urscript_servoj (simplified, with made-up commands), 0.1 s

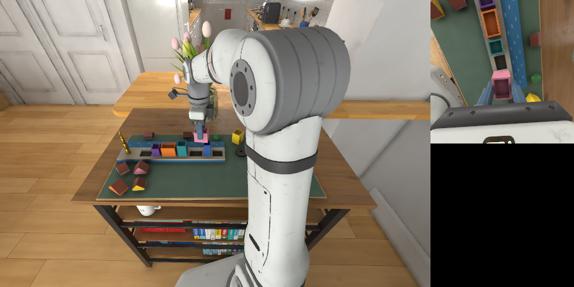R joints -5 10 103 0 67 -63, 524 42 137, 0 0 -100, 93 -37 0, 35. Torso joints 455. Base. Head -15 42. Camera 5 128 553, 72 -19 -67, -26 -97 0
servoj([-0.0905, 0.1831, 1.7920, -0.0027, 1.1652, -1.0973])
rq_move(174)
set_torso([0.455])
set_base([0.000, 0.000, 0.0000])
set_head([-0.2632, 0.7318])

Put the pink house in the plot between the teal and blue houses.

servoj([-0.1411, 0.2210, 1.7874, -0.0027, 1.1318, -1.1602])
rq_move(196)
set_base([0.000, 0.000, -0.0003])
